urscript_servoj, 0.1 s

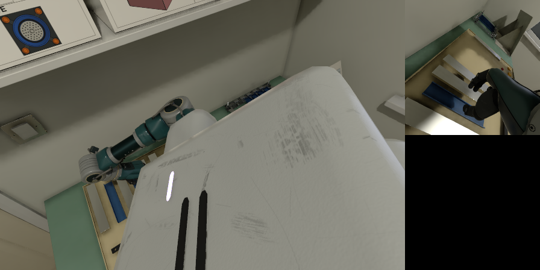R joints 59 60 -79 87 -110 110 -9, 429 -404 908, 0 0 -100, -81 -59 0, 39, tips 15 20 125, 23 74 126, 6 74 125, -10 40 66, -21 39 59. Torso joints 795. Base. Camera 107 2 1649, 8 -65 -76, -100 -5 -7
servoj([1.0341, 1.0440, -1.3835, 1.5100, -1.9231, 1.9194, -0.1529])
rq_move(151)
set_thumb([0.015, 0.020, 0.125])
set_index([0.023, 0.074, 0.126])
set_middle([0.006, 0.074, 0.125])
set_ring([-0.010, 0.040, 0.066])
set_little([-0.021, 0.039, 0.059])
set_torso([0.795])
set_base([0.000, 0.000, 0.0000])

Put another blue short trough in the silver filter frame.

servoj([1.0659, 0.9939, -1.4373, 1.4583, -1.9108, 1.8905, -0.1435])
rq_move(153)
set_base([0.000, 0.000, 0.0001])
